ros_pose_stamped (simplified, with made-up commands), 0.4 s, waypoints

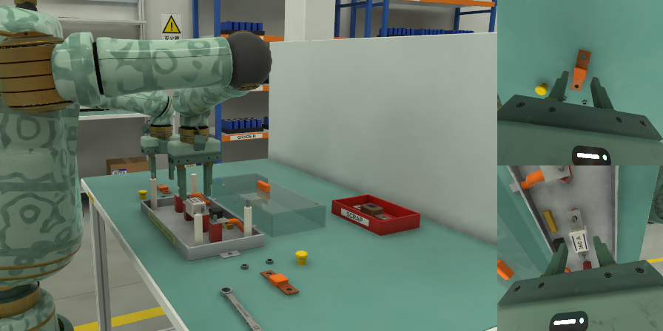R 405 -9 85, 1 2 -100, -100 -1 -1, 48. L 433 329 43, 0 0 -100, 100 -1 0, 42. Base. Camera 25 -1007 392, 45 87 -22, 89 -46 0
right_pose: {position: {x: 0.4053, y: -0.0086, z: 0.0846}, orientation: {x: -0.709, y: 0.705, z: 0.003, w: 0.007}}
right_gripper: {position: 0.0482}
left_pose: {position: {x: 0.4327, y: 0.3286, z: 0.0427}, orientation: {x: -0.710, y: -0.704, z: 0.000, w: 0.002}}
left_gripper: {position: 0.0422}
base: {forward: 0.0000, left: 0.0000, turn_left: 0.000}

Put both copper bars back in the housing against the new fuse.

right_pose: {position: {x: 0.4107, y: -0.0867, z: 0.1335}, orientation: {x: -0.709, y: 0.705, z: 0.003, w: 0.006}}
right_gripper: {position: 0.0422}
left_pose: {position: {x: 0.4317, y: 0.3271, z: 0.0432}, orientation: {x: -0.710, y: -0.704, z: 0.000, w: 0.002}}
base: {forward: -0.0002, left: 0.0001, turn_left: 0.000}
